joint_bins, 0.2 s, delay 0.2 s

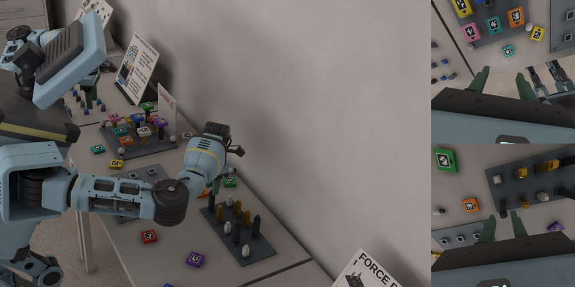R joints 108 35 -75 81 81 -98 44, 591 -228 110, 0 1 -100, 0 -100 -1, 33. L joints 144 71 -99 132 -73 96 31, 361 304 208, 0 0 -100, -50 -86 0, 58. Torso joints 403. Base. Camera -59 -1319 1114, 43 72 -55, 88 -48 6

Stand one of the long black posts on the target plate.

126 128 128 128 127 130 128 85 128 128 128 128 128 128 128 135 128 128 128 128
